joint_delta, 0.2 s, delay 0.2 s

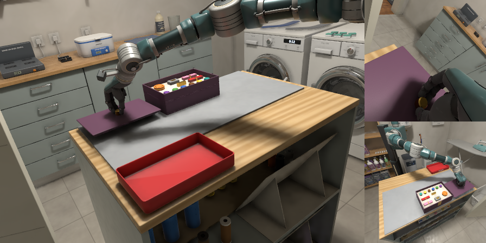R joints 84 39 -106 44 -114 52 -116, 733 -429 57, 0 -1 -100, 73 -69 1, 15, tips 15 32 124, 24 63 125, 6 61 125, -10 40 61, -21 40 55. Torso joints 725. Base. Camera 514 498 449, 0 -89 -45, -99 6 -10

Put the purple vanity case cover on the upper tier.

R594572508610500587483485t501515495i498492497m500492496r500501496l500500497
